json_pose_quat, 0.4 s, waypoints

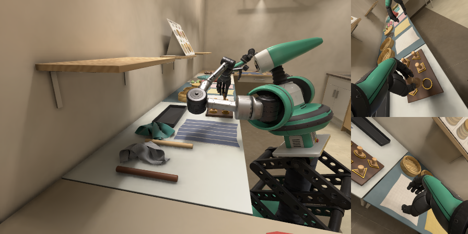R 578 -368 194, 1 0 -100, 84 54 1, 47, tips 15 16 125, 21 78 125, 4 78 125, -12 78 122, -28 80 109. L 444 -14 144, 1 1 -100, -60 80 0, 16, tips 15 -29 124, 21 -60 126, 4 -60 125, -13 -54 122, -27 -56 109. Base. Camera -166 1050 406, 66 -67 -33, -71 -70 0
{"right": {"position": [0.578, -0.368, 0.194], "rotation": [0.002, 0.478, 0.878, 0.003], "gripper": 0.047, "thumb": [0.015, 0.016, 0.125], "index": [0.021, 0.078, 0.125], "middle": [0.004, 0.078, 0.125], "ring": [-0.012, 0.078, 0.122], "little": [-0.028, 0.080, 0.109]}, "left": {"position": [0.444, -0.014, 0.144], "rotation": [0.005, -0.316, 0.949, 0.002], "gripper": 0.016, "thumb": [0.015, -0.029, 0.124], "index": [0.021, -0.060, 0.126], "middle": [0.004, -0.060, 0.125], "ring": [-0.013, -0.054, 0.122], "little": [-0.027, -0.056, 0.109]}, "base": [0.000, 0.000, 0.000]}

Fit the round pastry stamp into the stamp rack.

{"right": {"position": [0.578, -0.368, 0.193], "ring": [-0.012, 0.079, 0.122], "little": [-0.027, 0.079, 0.109]}, "left": {"position": [0.434, -0.023, 0.097], "rotation": [0.001, -0.298, 0.955, 0.004], "gripper": 0.013, "thumb": [0.016, -0.032, 0.124], "index": [0.021, -0.058, 0.125], "middle": [0.004, -0.058, 0.125]}}
